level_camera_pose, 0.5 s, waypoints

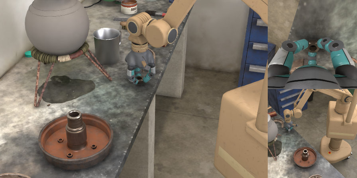R 13 809 1323, 0 100 0, -96 0 27, 25, tips 0 -22 119, 21 12 119, -19 11 120. Camera 838, -1 55 84, 100 1 0
R503702581500600500404500527025t500500500i500500500m500500500

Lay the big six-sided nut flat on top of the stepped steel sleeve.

R501686575500600500404500527011t500505497i492496495m509495493
